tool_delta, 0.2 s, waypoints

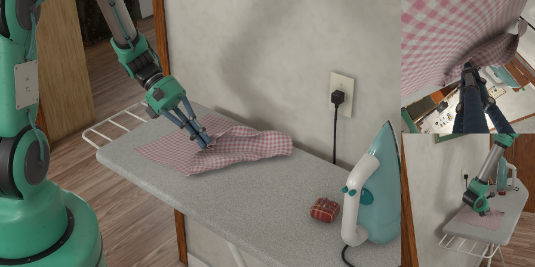R -42 924 1373, 60 57 -57, 71 -3 71, 6. Camera 1845, -3 55 84, 100 6 0

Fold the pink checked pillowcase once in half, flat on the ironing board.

R541443448500505499494
